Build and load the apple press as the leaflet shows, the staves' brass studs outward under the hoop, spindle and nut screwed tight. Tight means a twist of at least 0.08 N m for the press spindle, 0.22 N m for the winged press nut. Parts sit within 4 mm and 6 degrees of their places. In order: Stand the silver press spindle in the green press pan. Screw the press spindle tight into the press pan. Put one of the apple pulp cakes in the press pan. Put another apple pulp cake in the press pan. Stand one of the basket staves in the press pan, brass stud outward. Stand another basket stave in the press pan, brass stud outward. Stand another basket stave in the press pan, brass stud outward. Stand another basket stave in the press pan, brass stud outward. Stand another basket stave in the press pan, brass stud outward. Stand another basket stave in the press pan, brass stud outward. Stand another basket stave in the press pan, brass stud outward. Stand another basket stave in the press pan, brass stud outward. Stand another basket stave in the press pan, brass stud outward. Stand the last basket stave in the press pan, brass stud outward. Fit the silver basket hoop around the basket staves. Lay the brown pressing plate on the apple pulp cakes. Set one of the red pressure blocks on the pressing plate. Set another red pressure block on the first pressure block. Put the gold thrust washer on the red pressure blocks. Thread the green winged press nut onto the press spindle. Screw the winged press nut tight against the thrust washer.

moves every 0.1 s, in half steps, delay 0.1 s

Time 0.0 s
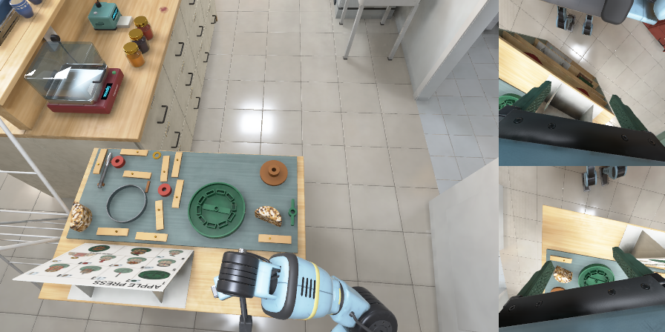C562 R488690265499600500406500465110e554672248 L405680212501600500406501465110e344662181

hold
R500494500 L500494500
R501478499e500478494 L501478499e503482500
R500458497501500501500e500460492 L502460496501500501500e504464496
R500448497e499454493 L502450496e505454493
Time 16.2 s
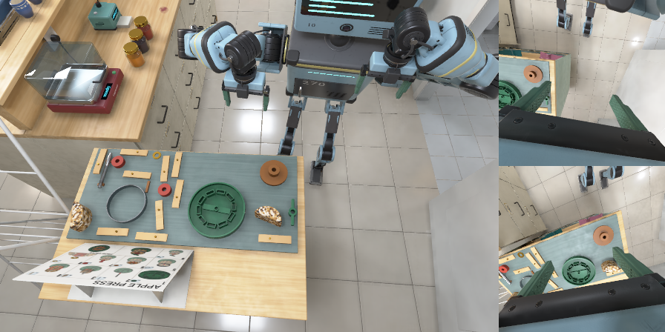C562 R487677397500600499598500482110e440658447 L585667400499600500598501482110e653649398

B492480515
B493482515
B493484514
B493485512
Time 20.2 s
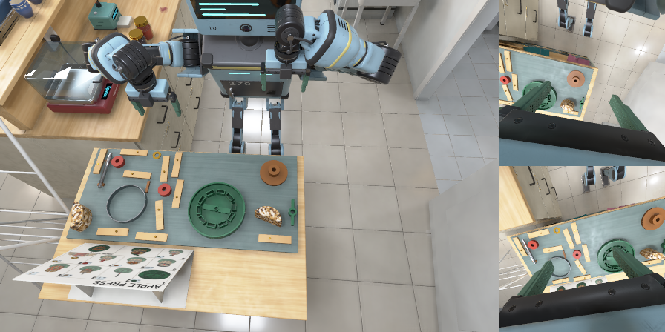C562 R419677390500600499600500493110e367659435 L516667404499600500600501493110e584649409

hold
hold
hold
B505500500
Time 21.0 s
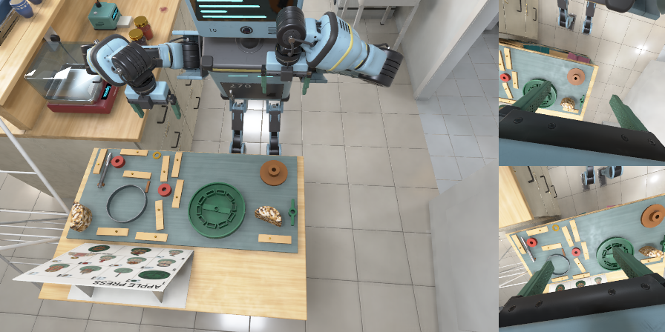C562 R419677379500600499600500493110e367658424 L516667393499600500600501493110e584649398

B518501500
hold
hold
hold
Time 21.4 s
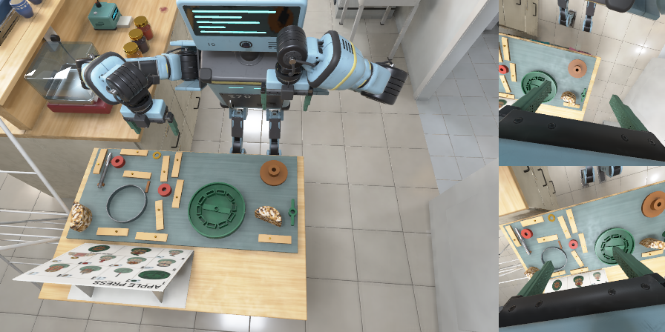C562 R419676375500600499600500493110e367658420 L516666389499600500600501493110e584649393

hold
hold
hold
hold
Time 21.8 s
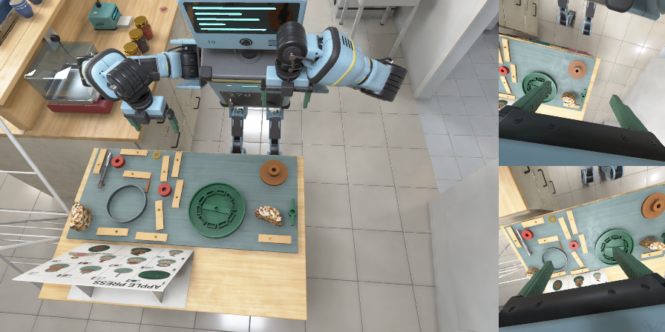C562 R419677375500600500600500493110e367659420 L516667388499600500600501493110e584649393

hold
hold
R479500500508500500460e496490514
R456504505516500499460e491480529
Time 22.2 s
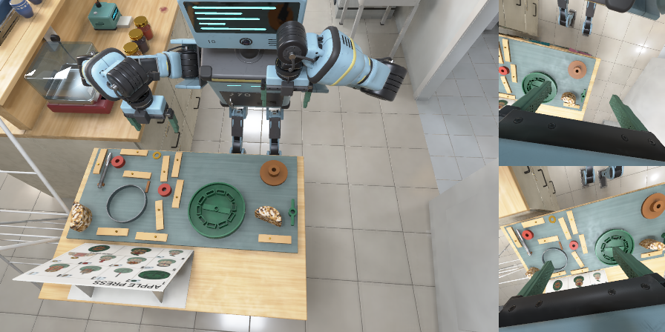C562 R418677375500600500600500493110e367658421 L516667389499600500600501493110e584649393

R430522506517500498460e478494538
R413544505516500499460e468514539
R404562503514500498460e464528535
R402566502513500499460e464534535
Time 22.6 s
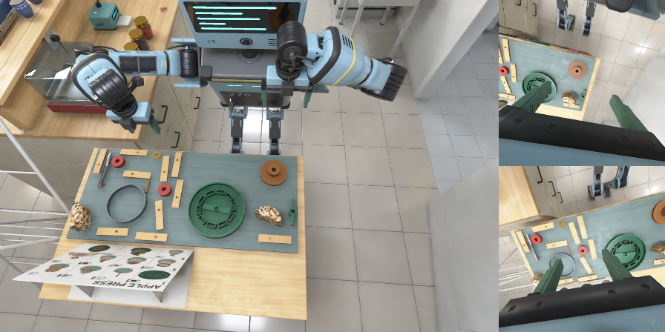C562 R400685376502599514600499493051e361660429 L516667389499600500600501493110e584649393

R402570502511500501472e467538529
R404572503511500501500e470542527
R406574503510500499500e475540523
R406576503508500500500
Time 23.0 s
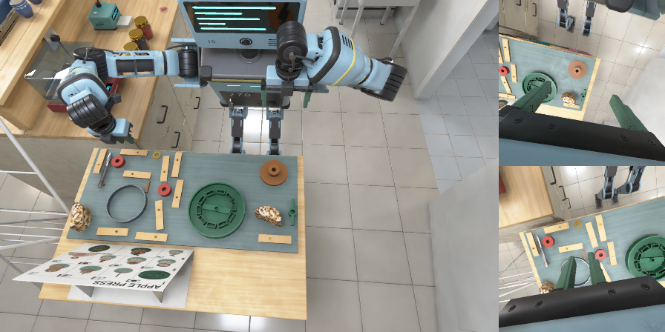C562 R379701377503597522600499493023e355668435 L516667389499600500600501493110e584649393

R406576503510500502500
R408576502510500502500
R409578500511500501500
R411580502510500499500e495526497
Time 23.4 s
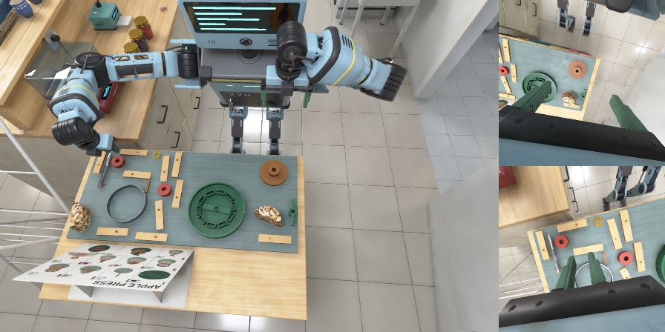C562 R358718377503595530600500493023e351677437 L516667389499600500600501493110e584649393

R412582503510500499500e499518490
R413582502511498501500
R423580501513498502500
R436574501513500502500
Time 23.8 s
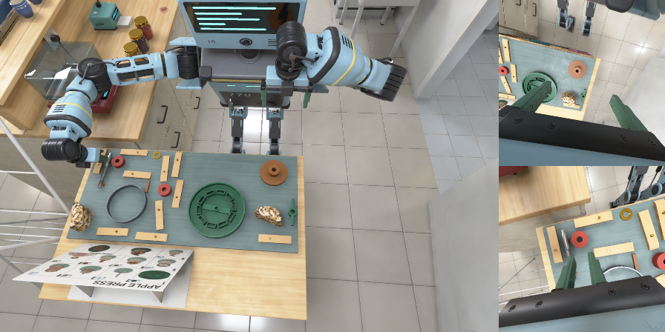C562 R340736378503592539600499493023e352681432 L516667389499600500600501493110e584649393

R457558500511500501500
R476540500508500500500
R492520500
R499508499501500501500
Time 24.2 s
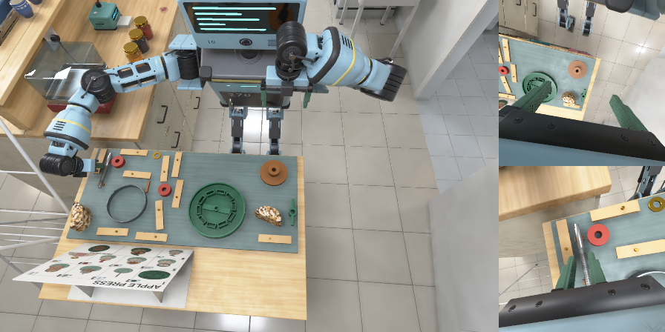C562 R333745379503589545600500493023e354685427 L516667389499600500600501493110e584649393

hold
hold
hold
R500522503499498499500
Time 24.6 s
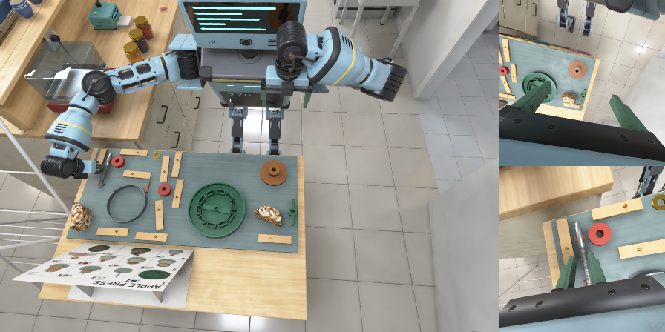C562 R333745378503589546600500493023e354685426 L516667389499600500600501493110e584649393

R501544504
R501544507
R503532506
R501522507
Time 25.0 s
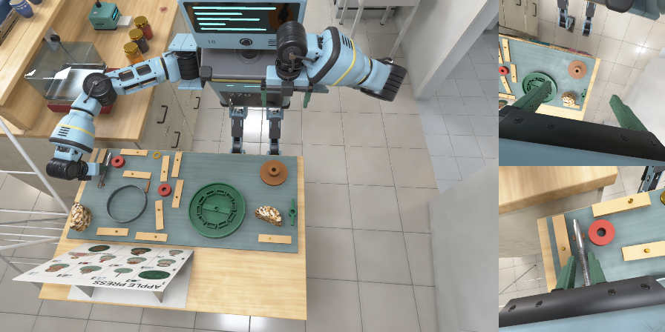C562 R333754380503589545600500494023e354689427 L516667389499600500600501493110e584649393

R501518507
R501518507
R500516506e500496500
R500510503e501494501
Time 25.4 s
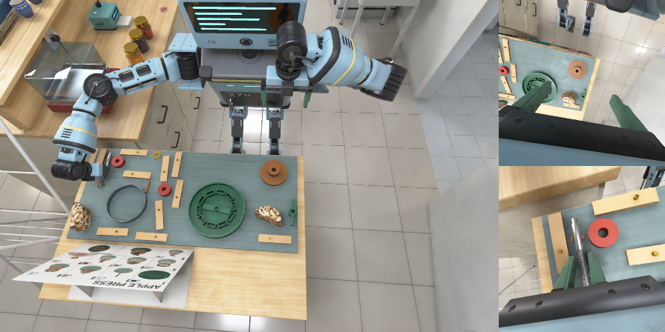C562 R333758381503589545600500494023e353689428 L516667389499600500600501493110e584649393

R500502500500498500477
hold
R500500500500500500500
hold
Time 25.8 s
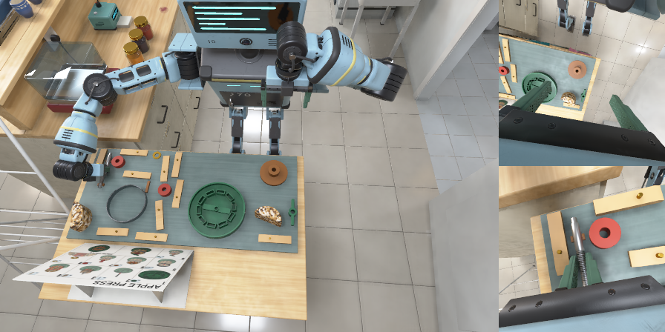C562 R333758381503589545600500494015e353689428 L516667389499600500600501493110e584649393

hold
hold
R500478500
R503454495497500500500
R509442465480502502500
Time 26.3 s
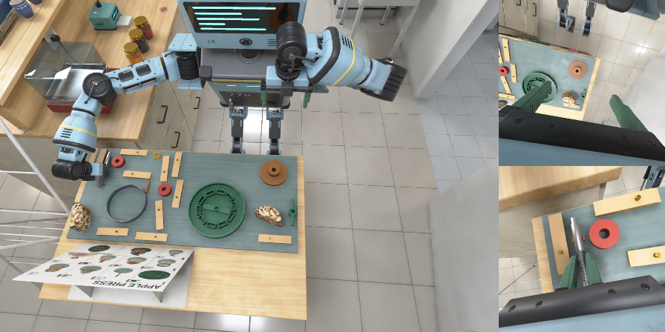C562 R334752380503590543600500494015e353688429 L516667389499600500600501493110e584649393

R522442435464502505500
R549444419457504506500
R573448419457504506500
R589452426461502505500e499478514
